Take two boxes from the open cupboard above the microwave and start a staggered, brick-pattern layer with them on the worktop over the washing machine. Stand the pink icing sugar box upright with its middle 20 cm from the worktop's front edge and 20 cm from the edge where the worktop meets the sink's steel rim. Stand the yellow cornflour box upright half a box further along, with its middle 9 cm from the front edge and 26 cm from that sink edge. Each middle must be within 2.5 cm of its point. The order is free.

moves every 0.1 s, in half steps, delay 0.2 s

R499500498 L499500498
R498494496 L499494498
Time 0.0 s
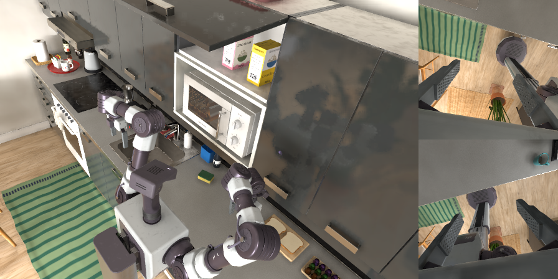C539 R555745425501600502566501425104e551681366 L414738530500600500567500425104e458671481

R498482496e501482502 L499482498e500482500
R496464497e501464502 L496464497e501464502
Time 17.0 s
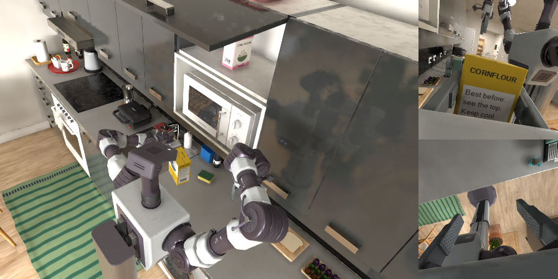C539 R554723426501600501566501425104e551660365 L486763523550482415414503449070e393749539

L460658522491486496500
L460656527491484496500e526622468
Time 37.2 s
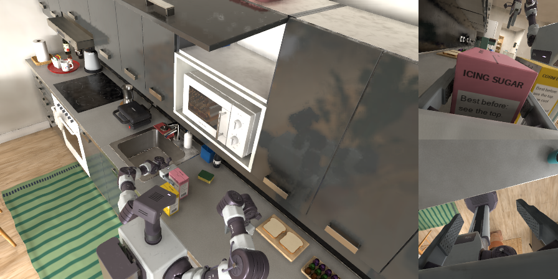C539 R555779426501600501566501425104e550716365 L487835560565486426425500434086e411817544

L492434507500500500500
L485416510
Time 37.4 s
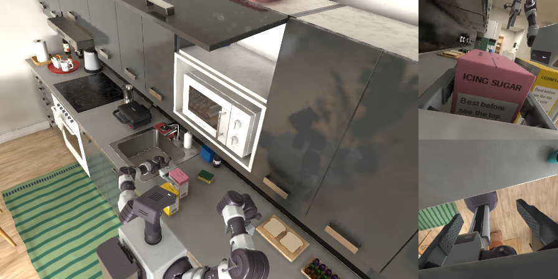C539 R555779426501600501566501425104e550716365 L487833561565486426425500434086e411817544

L473398513
L459396513
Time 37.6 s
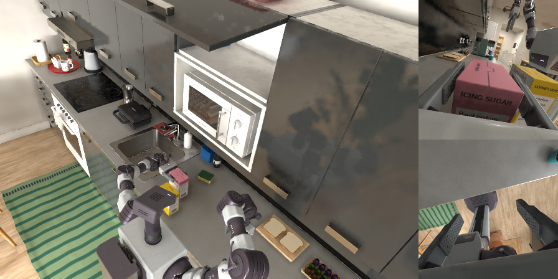C539 R555779426501600501566501425104e550716365 L486824562565486426425500434086e408812545

L453396514
L452404517
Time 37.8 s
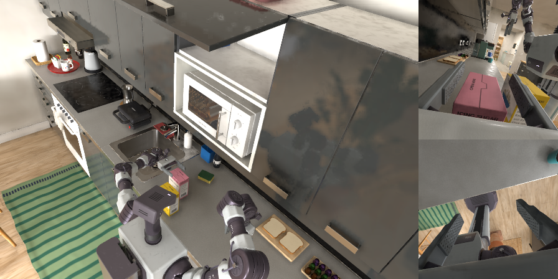C539 R555779426501600501566501425104e550716365 L482814564565486426425499434086e404808544

L464426513
L475448509
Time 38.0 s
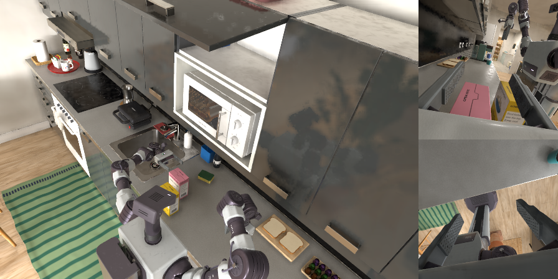C539 R554779425501600501566501425104e550716365 L477804566565486426425499434086e402804544

L490472503
hold
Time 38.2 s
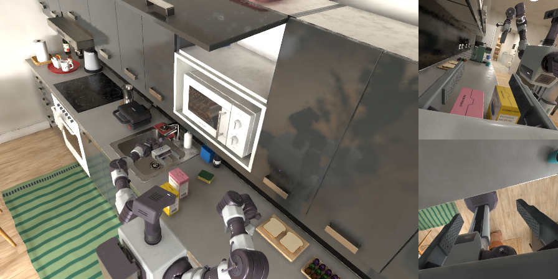C539 R554779425501600501566501425104e550716365 L475799567566486426425499434086e401802544

L500496496
hold
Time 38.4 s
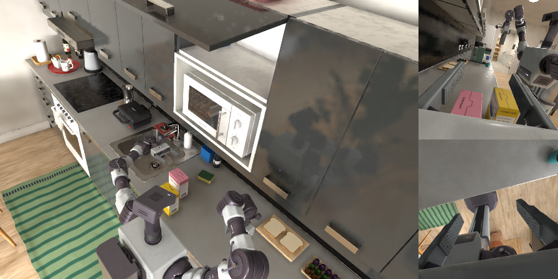C539 R555779426501600501566501425104e550716365 L474798567565486426425499434086e401802544

hold
hold
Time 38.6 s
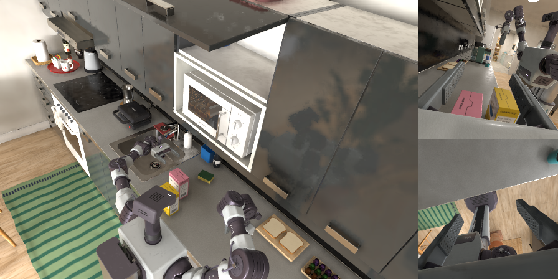C539 R555779426501600501566501425104e550716365 L474797567565486426425499434086e401802544

hold
L498500496
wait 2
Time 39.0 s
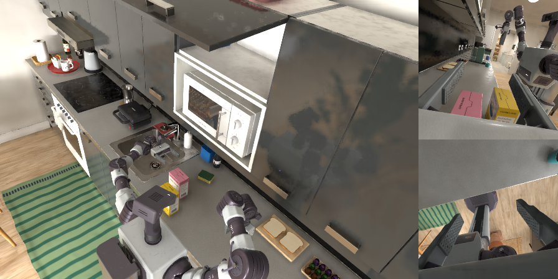C539 R555779426501600501566501425104e550716365 L474797567565486426425499434086e401802544

hold
hold
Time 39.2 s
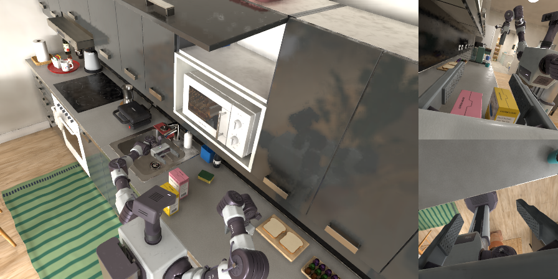C539 R555779426501600501566501425104e550716365 L474798567565486426425499434086e401802544

hold
hold
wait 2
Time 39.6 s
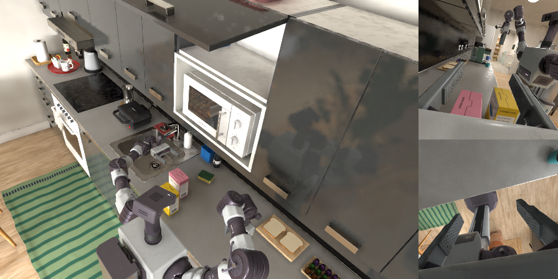C539 R555779425501600501566501425104e550716365 L474798567565486426425499434086e401802544

hold
hold
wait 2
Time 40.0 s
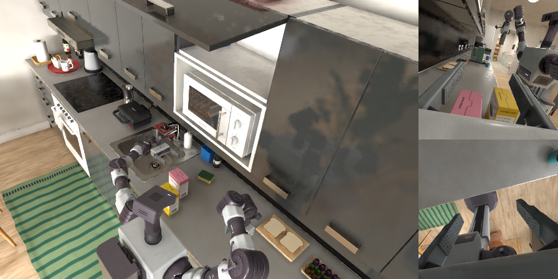C539 R555779426501600501566501425104e550716365 L474798567565486426425499434086e401802544

hold
hold
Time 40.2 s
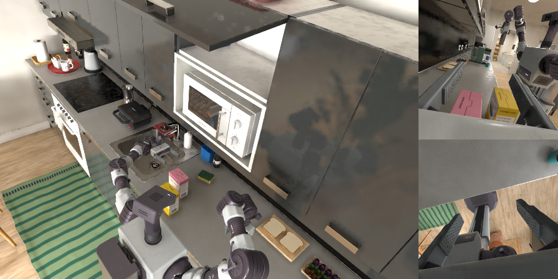C539 R555779426501600501566501425104e550716365 L474798567565486426425499434086e401802544

hold
hold
hold
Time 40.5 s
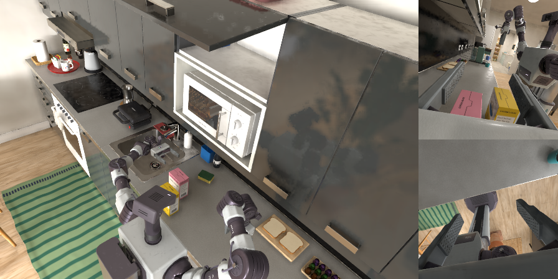C539 R555779426501600501566501425104e550716365 L474798567565486426425499434086e401802544

done
